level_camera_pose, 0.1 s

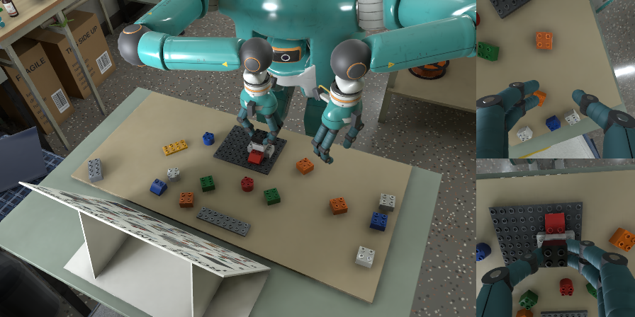R -3 707 705, -1 100 0, 89 0 -46, 23, tips 0 -21 145, 12 20 146, -12 20 147. L 167 657 596, 0 100 0, 84 0 54, 44, tips 0 31 146, 12 -30 147, -12 -30 147. Base. Camera 784, -6 75 66, 100 8 0
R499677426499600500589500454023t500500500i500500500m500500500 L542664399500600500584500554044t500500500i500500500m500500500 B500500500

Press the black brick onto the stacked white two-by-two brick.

R499677426499600500589500454008t500510497i500492497m500492498
